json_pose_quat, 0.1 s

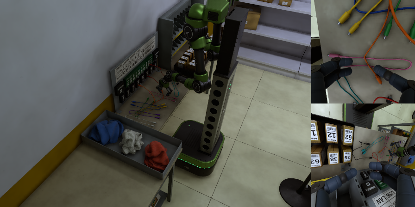R 301 -322 314, 10 46 -88, -24 87 43, 24, tips 0 -21 129, 12 20 131, -12 20 131. L 325 130 52, -3 -2 -100, 100 1 -3, 44, tips 0 31 130, 12 -29 131, -12 -30 131. Base. Camera -429 1687 1490, 35 -66 -67, -88 -48 1
{"right": {"position": [0.301, -0.322, 0.314], "rotation": [0.076, -0.106, 0.964, 0.231], "gripper": 0.024, "thumb": [0.000, -0.021, 0.129], "index": [0.012, 0.020, 0.131], "middle": [-0.012, 0.020, 0.131]}, "left": {"position": [0.325, 0.130, 0.052], "rotation": [0.006, -0.702, -0.712, 0.017], "gripper": 0.044, "thumb": [0.000, 0.031, 0.130], "index": [0.012, -0.029, 0.131], "middle": [-0.012, -0.030, 0.131]}, "base": [0.000, 0.000, 0.000]}

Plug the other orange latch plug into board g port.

{"left": {"position": [0.325, 0.130, 0.053], "thumb": [0.000, 0.032, 0.130]}}
